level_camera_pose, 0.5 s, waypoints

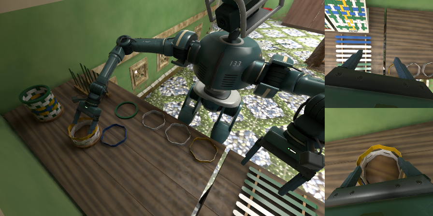R -391 646 458, -39 69 -61, -84 -1 54, 104. L 272 413 146, -29 92 -26, -66 0 75, 90. Base. Camera 732, 1 74 68, 100 -2 0
R402661364461569439416499554104 L568603286471592474434500575090 B500500500

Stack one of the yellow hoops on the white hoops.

R402663364461570440416500555107
